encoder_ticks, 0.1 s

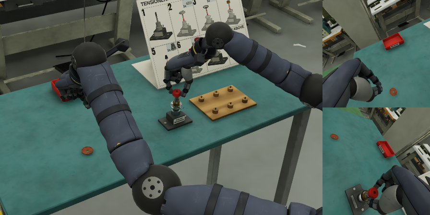R joints 80 4 -47 59 46 -83 15, 701 -2 112, 0 0 -100, 91 42 0, 12, tips 16 27 125, 15 65 126, 7 44 71, -9 41 64, -21 41 57. L joints 89 31 -49 52 61 -82 16, 736 290 183, 1 -17 -98, -100 0 -1, 0, tips 15 -40 124, 17 -51 125, 7 -44 68, -10 -41 61, -22 -40 55. Torso joints 551. Base. Camera -95 804 852, 60 -56 -58, -67 -74 3
2960,2095,1512,2724,2570,1100,2224,12,16,27,125,15,65,126,7,44,71,-9,41,64,-21,41,57,3065,2400,1494,2638,2746,1113,2234,0,15,-40,124,17,-51,125,7,-44,68,-10,-41,61,-22,-40,55,551,0,0,2048

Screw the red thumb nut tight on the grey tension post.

2960,2094,1511,2723,2570,1100,2224,18,16,24,125,15,70,126,7,44,71,-9,41,64,-21,41,57,3065,2400,1494,2638,2746,1113,2234,0,16,-44,123,18,-47,124,7,-44,68,-10,-41,62,-21,-40,55,551,0,0,2048
